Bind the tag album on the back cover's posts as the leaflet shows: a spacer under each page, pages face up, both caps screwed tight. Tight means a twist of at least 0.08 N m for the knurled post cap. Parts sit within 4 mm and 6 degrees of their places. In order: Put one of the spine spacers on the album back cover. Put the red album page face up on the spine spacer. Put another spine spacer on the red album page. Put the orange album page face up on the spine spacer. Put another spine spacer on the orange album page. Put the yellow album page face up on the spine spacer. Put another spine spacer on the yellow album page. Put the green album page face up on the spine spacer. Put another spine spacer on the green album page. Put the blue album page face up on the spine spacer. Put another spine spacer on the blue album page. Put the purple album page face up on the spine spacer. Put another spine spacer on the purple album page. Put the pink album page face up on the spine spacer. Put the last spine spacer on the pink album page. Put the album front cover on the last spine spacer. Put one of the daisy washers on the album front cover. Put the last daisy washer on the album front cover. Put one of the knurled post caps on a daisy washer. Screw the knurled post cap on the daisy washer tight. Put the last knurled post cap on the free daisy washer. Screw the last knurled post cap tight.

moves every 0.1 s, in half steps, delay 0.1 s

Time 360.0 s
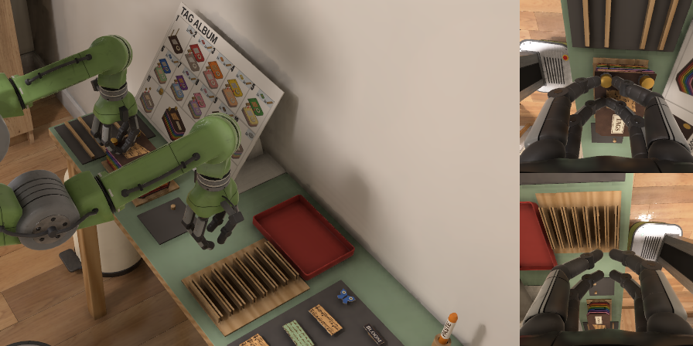C544 R498772482500600500419500441008t519488646i518512646m482512647r482488647e433716441 L440792565500600500589500545012t519513646i518485646m482494646r482505647e375733522

L492498496500540500500t500496498i500505498m500507497r500493497
Lt500501500i500499500m500499500r500501500
Lt500501500m500499500
Lt500502500i500499500m500498500r500502500
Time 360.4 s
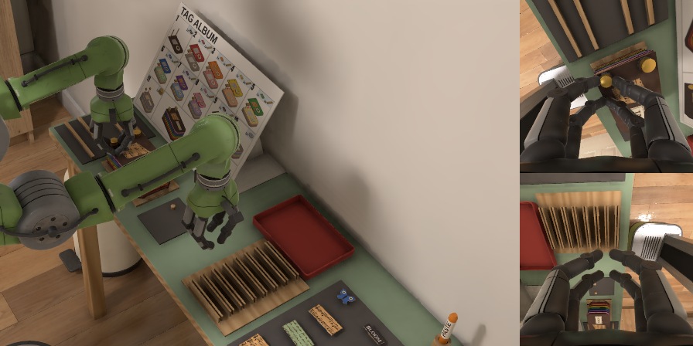C544 R499772482500600500419500441008t519488646i518512646m482512647r482488647e433716441 L439792564500600500598500522016t519515646i518483646m482492647r482507647e375733522

Lt500502500i500498500m500498500
Lt500505500i500495500m500494500r500505500
Lt500506500i500493500m500489499r500512499
Lt500503500i500495500r500512499
Li500499501m500493500r500509500
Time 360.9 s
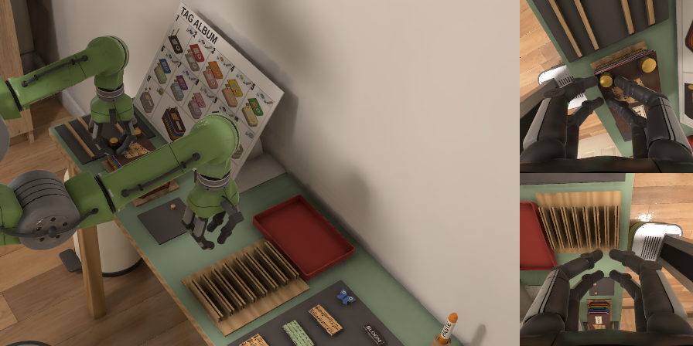C544 R498772482500600500419500441008t519488646i518512646m482512647r482488647e433716441 L439792564500600500598500522027t519521646i518478646m482485646r482513647e375733522

Li500502500
Li500503500
L500498500500498500500
L503498501500478500500
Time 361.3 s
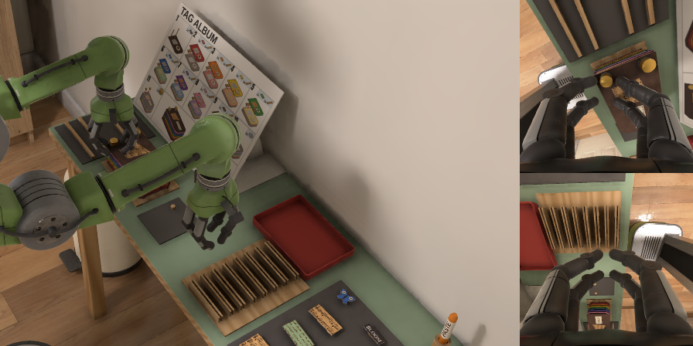C544 R498772482500600500419500441008t519488646i518512646m482512647r482488647e433716441 L440792564500600500597500522025t519521646i518479646m482481647r482519647e375733522

L505498503500452500500
R494500508 L508498504500424500500
R488504521503500501500 L511498507500404500500
R477506539503500503500 L510500512500394500500
